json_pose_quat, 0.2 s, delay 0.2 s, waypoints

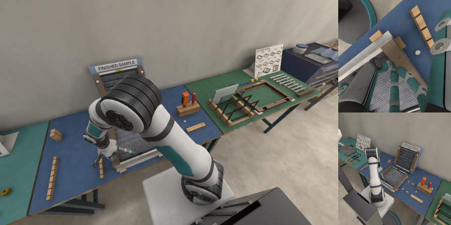R 409 346 105, 0 0 -100, 100 -1 0, 7, tips 0 -12 146, 109 -35 133, 7 9 146, -7 9 146, -109 -35 133. Base. Camera 12 159 845, 59 -26 -76, -40 -92 0
{"arm": {"position": [0.409, 0.346, 0.105], "rotation": [0.001, 0.709, 0.705, -0.002], "gripper": 0.007, "thumb": [0.000, -0.012, 0.146], "index": [0.109, -0.035, 0.133], "middle": [0.007, 0.009, 0.146], "ring": [-0.007, 0.009, 0.146], "little": [-0.109, -0.035, 0.133]}, "base": [0.000, 0.000, 0.000]}

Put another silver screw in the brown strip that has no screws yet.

{"arm": {"position": [0.408, 0.356, 0.104], "rotation": [0.001, 0.708, 0.706, -0.001], "gripper": 0.006, "thumb": [0.000, -0.011, 0.145], "index": [0.109, -0.035, 0.132], "middle": [0.007, 0.010, 0.146]}, "base": [0.000, -0.001, 0.000]}
